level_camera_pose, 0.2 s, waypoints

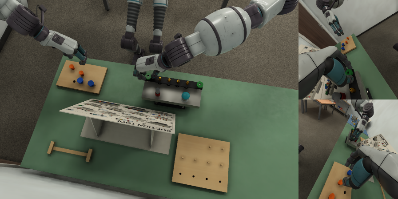R -363 815 521, 0 100 0, 94 0 -35, 40, tips 22 28 153, 34 89 154, 9 88 155. L -33 847 442, -1 100 -1, 100 1 -8, 19, tips 22 -36 153, 34 -75 155, 9 -76 154. Base. Camera 1772, -3 93 36, 100 3 0
R409704380500600500594500465040t500500500i500500500m500500500 L492712360499600499600501492019t500500500i500500500m500500500 B500500500

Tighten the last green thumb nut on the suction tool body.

Ri499500500 L492712360500600500588500453004t499487496i499506498m500504498
